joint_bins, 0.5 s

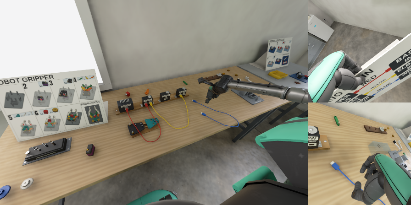R joints 77 87 -95 94 50 -51 76, 463 -562 61, 1 3 -100, 67 -74 -1, 13, tips 17 27 106, 17 67 108, 6 44 74, -10 40 66, -22 39 59. L joints 97 140 -56 113 86 -100 32, 104 623 380, -7 -14 -99, -45 -88 15, 0, tips 14 -39 125, 20 -51 126, 4 -52 125, -13 -50 122, -27 -53 109. Torso joints 295. Base. Camera 111 -32 534, 66 -29 -69, -38 -93 3

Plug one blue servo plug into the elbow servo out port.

121 87 133 99 117 98 195 35 128 128 128 128 128 128 128 128 128 128 128 128 128 128 128 128 128 128 128 128 128 128 0 128 128 128 128 128 128 128 128 128 128 128 128 128 128 128 128 128 128 128
